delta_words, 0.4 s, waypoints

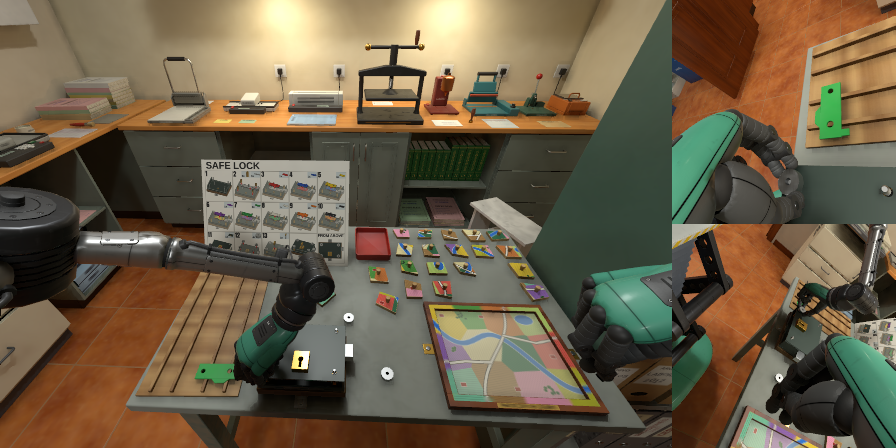R 289 313 155, 0 100 0, -100 0 8, 0, tips 15 59 118, 22 44 122, 5 40 120, -10 42 57, -21 42 51. L -133 518 260, 0 100 0, 87 0 49, 20, tips 15 -30 124, 24 -65 125, 6 -64 126, -10 -40 67, -21 -39 60. Base. Head 6 34. Camera 1395, 0 60 80, 100 1 0

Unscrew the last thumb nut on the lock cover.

R away 1 tipaway 0t502505497i499497499m500501500r500501500l500500500 L left 1 close 16t500495499i500502500m500504499r500500496l500500497 B500500500
